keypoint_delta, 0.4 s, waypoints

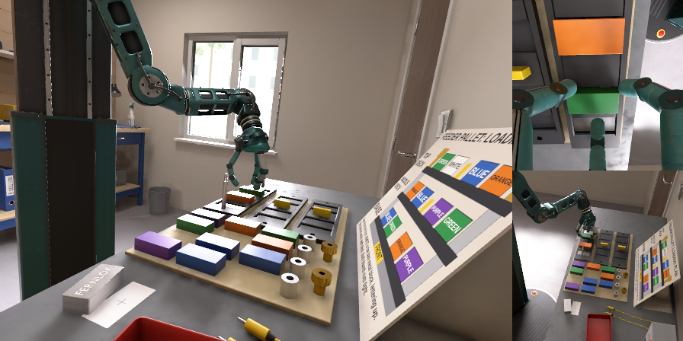R -3 172 761, 0 100 0, -61 0 79, 56, tips 0 -36 152, 32 18 153, -31 18 152. Base. Camera 235, 2 17 98, 99 -10 0

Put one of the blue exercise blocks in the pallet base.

R484429373491500488512500511t500500500i500500500m501500500 B500500500
